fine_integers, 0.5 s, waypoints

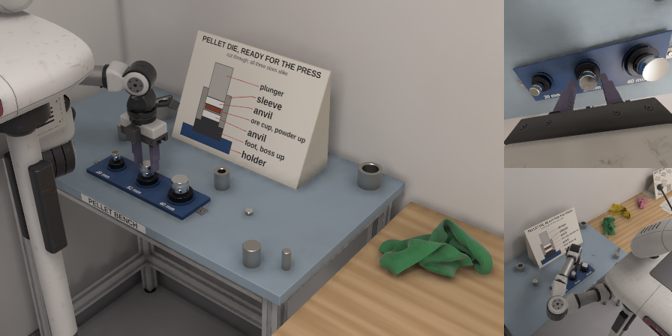R 553 52 68, 0 1 -100, 0 -100 -1, 45. Base. Camera -449 -1058 992, 66 52 -54, 62 -79 0
55320,5178,6831,-31306,-65,-22,4500,0,0,0

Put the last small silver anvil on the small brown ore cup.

55764,3161,9726,-31317,-76,-32,4500,-1,-1,0
